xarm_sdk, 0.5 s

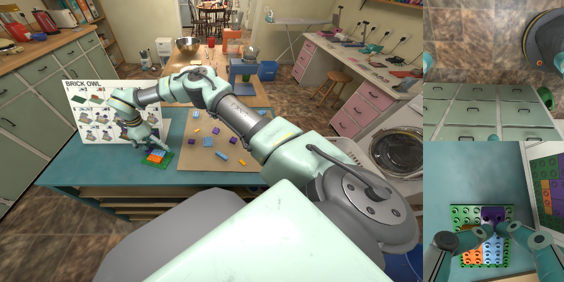R 582 -3 916, 0 0 -100, 19 -98 0, 70, tips 0 -8 146, 10 6 147, -95 55 130. L 359 429 1095, 0 0 -100, 0 -100 0, 142, tips 0 82 147, 71 -41 147, -71 -41 147. Base. Head -32 50. Camera 91 -38 1432, 54 -34 -77, -53 -85 0
right.set_servo_cartesian([582.2, -2.7, 915.7, 179.8, -0.1, 11.0])
right.set_gripper_position(421)
right.move_thumb(0.0, -8.5, 146.3)
right.move_index(10.0, 5.6, 147.5)
right.move_middle(-95.1, 54.6, 129.5)
left.set_servo_cartesian([358.6, 429.1, 1094.8, 179.9, 0.1, 0.0])
left.set_gripper_position(850)
left.move_thumb(0.0, 82.0, 146.6)
left.move_index(71.1, -41.1, 146.5)
left.move_middle(-71.1, -41.0, 146.5)
base.move(0.0, 0.0, 0.0)
head.move(-31.9, 50.0)

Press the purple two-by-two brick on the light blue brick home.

right.set_servo_cartesian([581.9, -1.3, 909.2, 179.8, -0.1, 11.0])
right.set_gripper_position(409)
right.move_thumb(0.0, -8.2, 146.2)
right.move_index(7.4, 4.1, 146.4)
right.move_middle(-95.2, 54.6, 129.5)
left.set_servo_cartesian([358.7, 429.1, 1094.7, 179.9, 0.2, 0.0])
base.move(0.0, 0.1, 0.0)
head.move(-31.8, 50.0)
